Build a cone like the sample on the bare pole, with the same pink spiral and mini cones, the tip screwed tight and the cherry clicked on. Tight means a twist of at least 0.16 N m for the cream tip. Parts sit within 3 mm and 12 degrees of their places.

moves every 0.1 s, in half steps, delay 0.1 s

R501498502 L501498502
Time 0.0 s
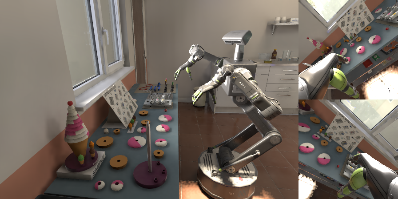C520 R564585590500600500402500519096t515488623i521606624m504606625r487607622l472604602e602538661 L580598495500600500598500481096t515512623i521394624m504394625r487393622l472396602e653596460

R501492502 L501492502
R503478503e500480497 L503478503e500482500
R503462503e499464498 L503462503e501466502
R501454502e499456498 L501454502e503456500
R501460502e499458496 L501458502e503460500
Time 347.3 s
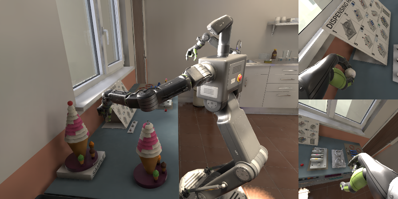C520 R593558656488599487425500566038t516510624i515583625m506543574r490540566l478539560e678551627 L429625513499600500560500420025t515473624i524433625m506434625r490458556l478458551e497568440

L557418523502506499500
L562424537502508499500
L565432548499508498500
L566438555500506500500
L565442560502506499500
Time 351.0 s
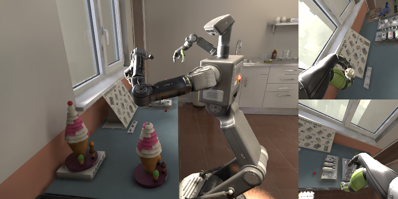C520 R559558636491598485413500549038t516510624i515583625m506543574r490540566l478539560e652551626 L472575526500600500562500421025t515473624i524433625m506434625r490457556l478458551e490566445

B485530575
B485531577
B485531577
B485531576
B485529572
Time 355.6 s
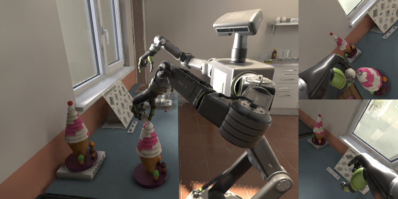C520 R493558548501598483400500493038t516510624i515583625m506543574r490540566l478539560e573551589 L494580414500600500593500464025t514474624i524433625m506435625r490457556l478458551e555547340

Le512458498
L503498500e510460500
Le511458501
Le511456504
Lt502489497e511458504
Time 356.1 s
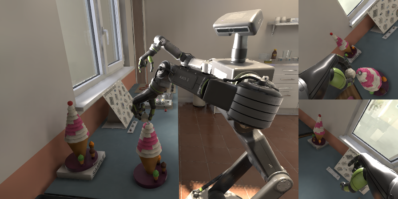C520 R493558548501598483400500493038t516510624i515583625m506543574r490540566l478539560e573551589 L494580414500600500593500464025t514474624i524433625m506435625r490457556l478458551e557537340

Le509462505
hold
hold
hold
L504500502503500500500
L509500508504500502500
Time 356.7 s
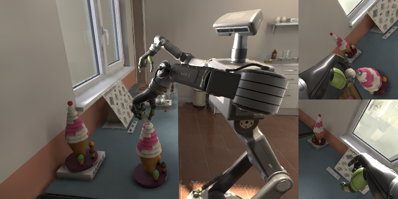C520 R493558548501598483400500493038t516510624i515583625m506543574r490540566l478539560e573551589 L494580414500600500593500464025t515473624i524433625m506435625r490457556l478458551e559530340

L514502514505500503500
L517504517508500504500
L514504517507500502500
L510504512506500501500
L507506505
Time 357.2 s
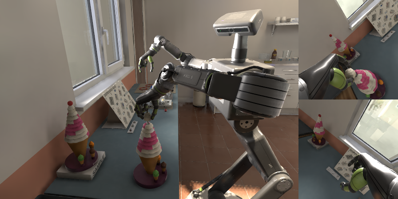C520 R493558548501598483400500492038t516510624i515583625m506543574r490540566l478539560e573551589 L496581418498600505593504464025t515473624i524433625m506435625r490457556l478458551e560532340

L503508500
L500506497
L499504498
L499504498
L500504497
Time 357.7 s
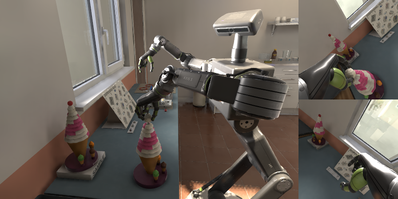C520 R493558548501598483400500493038t516510624i515583625m506543574r490540566l478539560e573551589 L496583419498600507593504464025t515473624i524433625m506435625r490457556l478458551e559533340

L502504499
L503506497
L504508499
L502506499
L502504499t500490498i499507498m501505499
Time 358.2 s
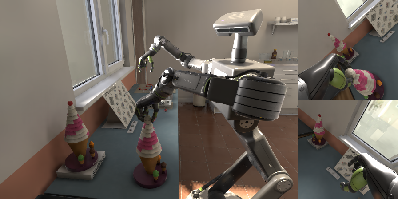C520 R493558548501598483400500492038t516510624i515583625m506543574r490540566l478539560e573551589 L496585419498600507593504464025t515473624i524433625m506435625r490457556l478458551e559533340

hold
hold
hold
L504502499500512500500t501487497i499508498m500506498
L504502499500528500500t501486497m499507498
L504502499500546500500
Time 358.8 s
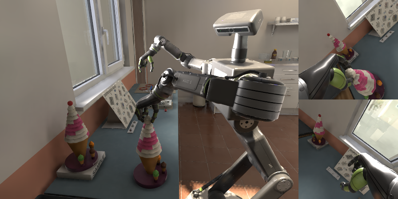C520 R493558549501598483400500493038t516510624i515583625m506543574r490540566l478539560e573551589 L496585419498600507591504458024t515473624i524433625m507435625r490457556l478458551e560535339

L504502499500562500500e503512495
L504502499500570500500
L504502499500574500500
L506502501500578500500
L506502501500586500500
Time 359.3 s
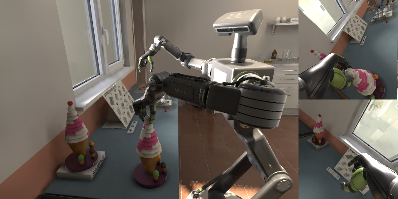C520 R493558548501598483400500493038t516510624i515583625m506543574r490540566l478539560e573551589 L496585419502600506551504414024t515472624i524433625m506434626r490457556l478458551e557539340

L506502501499594498500
L507502499499600498500
L507502499502604499500
L508502501502604499500e426508576
L510502500499602498500
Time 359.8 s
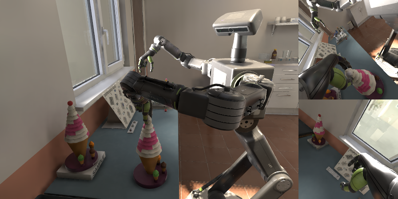C520 R492558549501598483400500493038t516510624i515583625m506543574r490540566l478539560e573551589 L496585419506600503465505407024t514473624i523433625m506435626r490457556l478458551e539543354

L509500498499590498500e446498576
L509500498499570498500e461498560
L509500495499540498500t504485496e479498535
hold
hold
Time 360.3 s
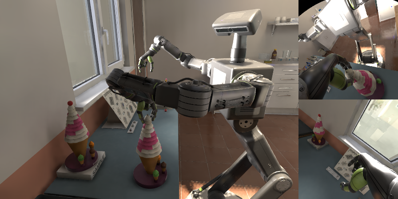C520 R493558549501598483400500493038t516510624i515583625m506543574r490540566l478539560e573551589 L496585420507600498417505444024t513475624i523435625m506436625r490457556l478458551e531543366

L506498495501498507500t503488497i499504498m500504498
L506496495503494513500t501496499i500501499m500501499
L508496494503484510500t500501500i500499500m500499500
L505496493503472503500t500503500i500497500m500497500
L503496495501444502500t501504500i500495501m500495500
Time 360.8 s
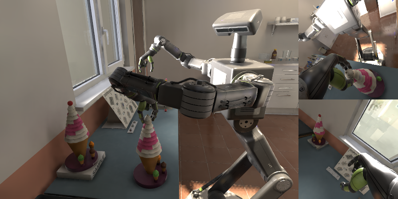C520 R493558549501598483400500492038t516510624i515583625m506543574r490540566l478539560e573551589 L497585419500600500422500437028t512477624i523434624m506434625r490457556l478458551e534543361

L503498497500416500500t502505500i500494501m500491500r500502504l501502502e547496441
L503496497500402500500t502503500i500495501m500493500r500501503l501502505
L502496499501400502500t501501500m500497500r500502507l501502505
L502496499503400500500t501499500r500501504l500501502e564486445
L502498499503400500500l500500502
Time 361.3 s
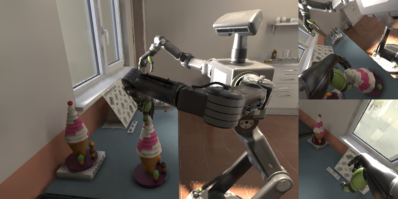C520 R493558548501598483400500492038t516510624i515583625m506543574r490540566l478539560e573551589 L497585419500600499492499400040t514481624i523427626m506426625r490460561l479461556e549541345

L501498502501408502500m501500500r500500502l500500502
L501496502501414502500e536470481
L502496499501418502500r500500502l500500502
L502496499501420502500r500500502
L501498502503420500500r500500502
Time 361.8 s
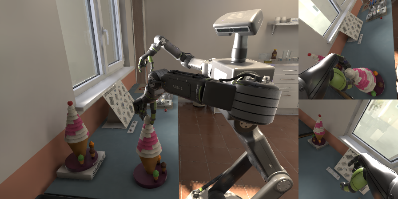C520 R493558548501598483400500492038t516510624i515583625m506543574r490540566l478539560e573551589 L497585419500600499563499423039t515480624i523427626m507426625r490460564l478461558e558535340

L501498502501418502500l501500501e488458523
L503498500500414500500
L501496502500408500500
L500498500501404502500e450454565
L500498500501402502500
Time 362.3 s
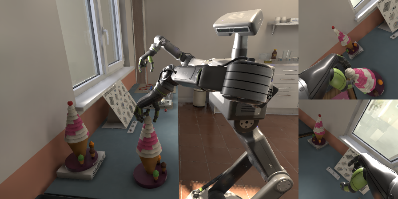C520 R493558548501599483400500493038t516510624i515583625m506543574r490540566l478539560e573551589 L497585419501600500600499492039t515480624i523427626m507426625r490460566l479461560e553525347

L502496499500400500500
L502498499500400497500e446470588
L503498500500402497500
L504498499499420498500
L504500499499444498500
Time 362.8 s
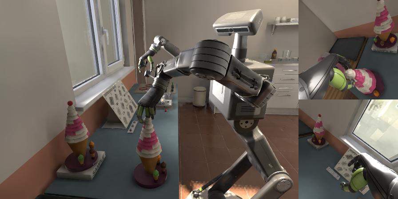C520 R493558549501598483400500493038t516510624i515583625m506543574r490540566l478539560e573551589 L496585419500600500561500580039t515480624i523427626m507426625r490460566l479461560e538516371

L503500497500470500500
L503498497500490500500
hold
hold
L502498499500502500500t500497500i501504500m500504500
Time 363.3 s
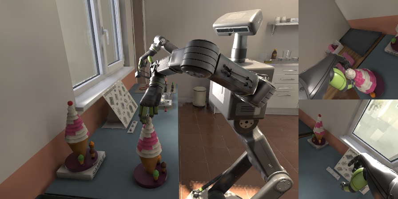C520 R493558548501599483400500492038t516510624i515583625m506543574r490540566l478539560e573551589 L496585419500600500544500590039t515480624i523427626m507426625r490460566l479461560e536516374

L502498499500506500500t500494500i501506500m500506500
L503500497502510499500t500495499i500503499m500503499r500500499l500500499
L503498497500516500500t500497500i500505500m500504500r499500500l499500500
L503498497500534500500t500497500i500501500m500505500e514496479
L503498497500556500500t500502500i500499500l500500501
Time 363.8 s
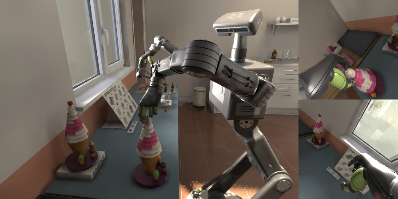C520 R493558549501598483400500493038t516510624i515583625m506543574r490540566l478539560e573551589 L496585419500600500554500584029t515475624i524432626m507432625r490460566l478461559e538516371

L503498497500578500500t500496499i499502499m500501499r501500500l501500500
L503498497500594500500t500490498i499506499m499502498r501500497l501499497e546520421
L502498499501600502500t501487497i499508498m499505497
L502498499501602502500t500490498i499506499r500500497e558540416
L502498499500598500500t501490498r500500497l501500498
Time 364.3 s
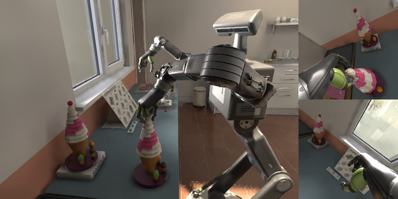C520 R493558548501598483400500492038t516510624i515583625m506543574r490540566l478539560e573551589 L497585419500600500598500519025t515473624i524433625m506433624r490460563l479460557e550523350

L502498499500594500500t501489497i499507498l501499498
L503498500500588500500t501488497r500500497l500500498e535532461
L504498499501582502500t501486497i499509498m500507499r500500497l500500498
L504498499501580502500l500500498
L504498499498580501500m501507498r500499497l500499498
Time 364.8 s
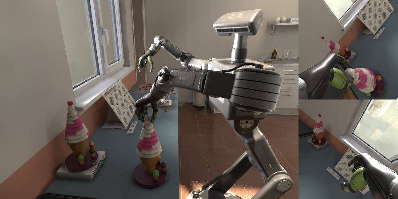C520 R493558548501598483400500492038t516510624i515583625m506543574r490540566l478539560e573551589 L496585419501600500584500445025t515473624i523433625m505433625r490460560l479460554e558530341

L504498499498580501500e480544501
L504498499500582500500
L506500498500588500500r499499499l500499499
L507498499500594500500
L507498499500600500500
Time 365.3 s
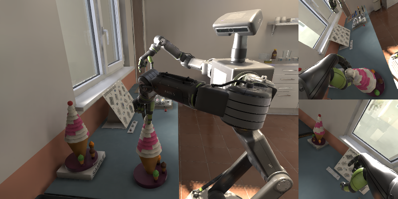C520 R493558548501599483400500493038t516510624i515583625m506543574r490540566l478539560e573551589 L496585419500600500513500401025t514473624i523433626m506433625r490459557l478458552e550541344

L507498499500604500500r500498499l500500499e434506562
L507498499498604501500
L506498498497596500500
L506498498497580500500
L506498498497556500500e468496547
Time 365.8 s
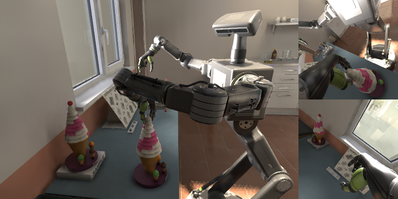C520 R493558549501598483400500493038t516510624i515583625m506543574r490540566l478539560e573552589 L496585419500600501429501430025t514474624i523434625m506434625r490457556l478458551e534543361

L507498496497528500500
hold
Lt503484496m500505498
hold
L503498497500500500500
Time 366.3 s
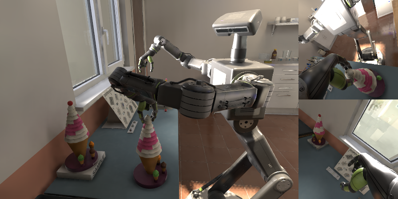C520 R493558549501598483400500493038t516510624i515583625m506543574r490540566l478539560e573551589 L496585419500600501417500444025t514474624i523435625m506435625r490457556l478458551e532543364

hold
hold
hold
L503498497500500500500
hold
hold
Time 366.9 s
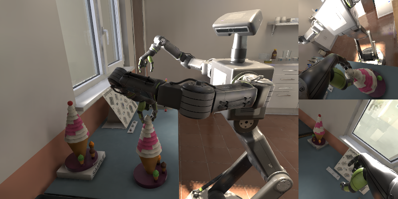C520 R493558549501598483400500493038t516510624i515583625m506543574r490540566l478539560e573551589 L496585420501600502417502445025t514474624i523434625m506435625r490457556l478458551e532543364

hold
L503498497500500500500
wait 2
Lt504484496
Lt503487496i499506498m499504498
L503498497498498501500t501494499i500503500m500502500
L505498496496494501500t500501500i500499500m500499500
L505498496497484500500t500503500i500497500m501497500
L505498496500474500500t500504500i500495500m500495500
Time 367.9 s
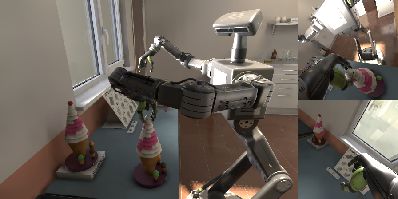C520 R493558549501598483400500493038t516510624i515583625m506543574r490540566l478539560e573551589 L496585419500600500419500442027t514476624i524433626m506433626r490457556l478458551e532543364

L505498496500448500500t501505500i500494500m500493500r500502504l501501503
L502498496500420500500t501505500m500495500r500501503l500501503e544496443
L502498496501406502500t501502500r500502507l501502506
L503498497501402502500r500501504l500501503
L502498499501400502500t500499500r500500504l500500503e562488444
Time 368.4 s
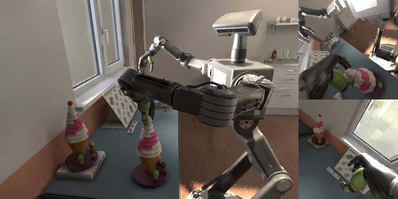C520 R493558548501598483400500492038t516510624i515583625m506543574r490540566l478539560e573552589 L496585419500600499470499405040t515481624i524427626m507426625r490459561l478460556e542542352

L500498500503400500500t500499500r500500502l500500502
L501498502503406500500r500500502
L503498500501414502500r500500502e541472477
L502498499501418502500r500500502l501500501
L500498500501420502500r500501501
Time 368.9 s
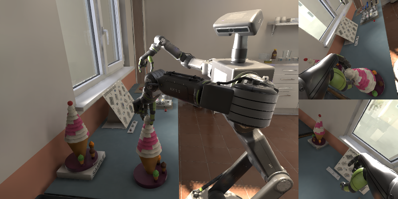C520 R493558548501598483400500492038t516510624i515583625m506543574r490540566l478539560e573551589 L496585419500600500561500421039t515480624i524427626m507426625r490459565l478460558e558536340

L501498502500420500500r500501501
L501496502500418500500l500501501e488460520
L500498500501414502500e478450533
L502498499501410502500
L502496499502406499500
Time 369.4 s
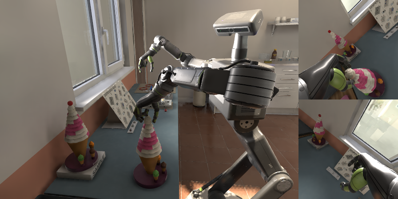C520 R493558548501599483400500493038t516510624i515583625m506543574r490540566l478539560e573551589 L496585419500600500599500488039t515480624i524427626m507426625r490460566l479461560e554526346

L500496500502402499500e443456575
L500498500500400500500
L503498500499400498500
L503498500499400498500e450480587
L504500499499416498500
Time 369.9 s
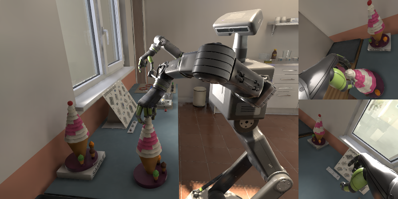C520 R493558549501598483400500493038t516510624i515583625m506543574r490540566l478539560e573551589 L496585419499600500569500573039t515480624i524427626m507426625r490460566l479461560e539517367

L506500498499440498500
L503498497502464499500
L503498497
hold
hold
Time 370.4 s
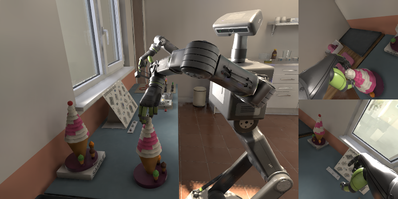C520 R493558548501598483400500492038t516510624i515583625m506543574r490540566l478539560e573551589 L496585419500600501544500590039t515480624i524427626m507426625r490460566l479461560e536517373

Lt500499500i500502500m500501500
L502498499500502500500t500488500i500511500m500512500
L500498497500504500500t500495499i500502499m500503499r500500499
L502498496500510500500t500497500i500504500m500504500r500499500
L503498497500516500500t500497499i500503499m500503499
